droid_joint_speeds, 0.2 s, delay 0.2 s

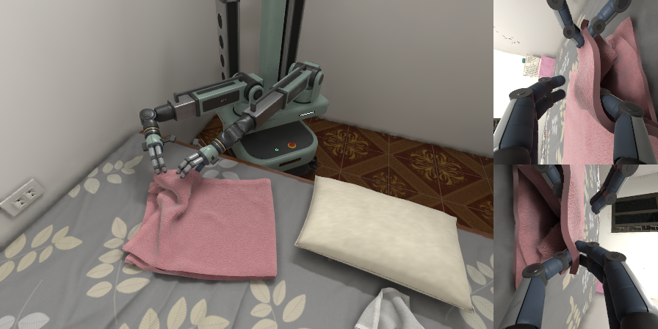R joints 77 92 75 71 -77 -79, 393 -657 101, 95 -2 -31, 31 -7 95, 0, tips 0 -9 146, 12 6 147, -12 6 147. L joints -59 91 201 36 -19 -23, 448 -586 103, 32 -91 -25, -31 15 -94, 31, tips 0 25 146, 12 -23 147, -12 -23 147. Torso joints 83. Camera 1068 -612 775, -63 28 -73, 39 92 1

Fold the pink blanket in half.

[0.04, 0.01, 0.025, 0.00, -0.04, -0.01, 1.00, 0.000, 0.000, 0.000, 0.000, 0.000, 0.000, 0.000, 0.000, 0.000, -0.05, -0.02, 0.026, -0.10, 0.05, 0.10, 0.73, 0.000, 0.000, 0.000, 0.000, 0.000, 0.000, 0.000, 0.000, 0.000, 0.000]
